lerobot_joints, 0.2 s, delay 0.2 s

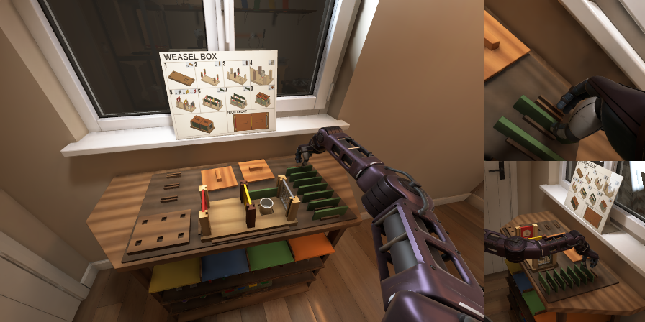R joints 76 48 -66 50 74 -58 1, 651 -395 73, -1 0 -100, 100 -2 -1, 22, tips 12 22 104, 19 57 106, 6 56 105, -8 34 55, -18 33 50. Torso joints 572. Base. Head -12 36. Camera 137 -21 509, 79 -17 -59, -21 -98 0
{"j1.pos": 76.4, "j2.pos": 47.8, "j3.pos": -66.3, "j4.pos": 49.7, "j5.pos": 73.7, "j6.pos": -57.7, "j7.pos": 0.8, "grip.pos": 27, "thumb_x.pos": 12.3, "thumb_y.pos": 22.1, "thumb_z.pos": 104.5, "index_x.pos": 19.5, "index_y.pos": 56.7, "index_z.pos": 105.7, "middle_x.pos": 5.6, "middle_y.pos": 56.4, "middle_z.pos": 105.4, "ring_x.pos": -8.0, "ring_y.pos": 33.6, "ring_z.pos": 55.4, "little_x.pos": -18.3, "little_y.pos": 32.7, "little_z.pos": 49.6, "t1.pos": 572.3, "forward.pos": 0.0, "left.pos": 0.0, "turn_left.pos": 0.0, "pan.pos": -12.2, "tilt.pos": 36.1}

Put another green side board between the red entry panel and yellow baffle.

{"j1.pos": 76.2, "j2.pos": 48.4, "j3.pos": -66.4, "j4.pos": 50.9, "j5.pos": 73.5, "j6.pos": -57.6, "j7.pos": 1.5, "grip.pos": 28, "thumb_x.pos": 12.5, "thumb_y.pos": 21.6, "thumb_z.pos": 104.5, "index_x.pos": 19.5, "index_y.pos": 56.8, "index_z.pos": 105.6, "middle_x.pos": 5.6, "middle_y.pos": 56.4, "middle_z.pos": 105.4, "ring_x.pos": -8.0, "ring_y.pos": 33.6, "ring_z.pos": 55.5, "little_x.pos": -18.2, "little_y.pos": 32.7, "little_z.pos": 49.6, "t1.pos": 572.3, "forward.pos": 0.0, "left.pos": 0.0, "turn_left.pos": 0.0, "pan.pos": -12.3, "tilt.pos": 36.1}
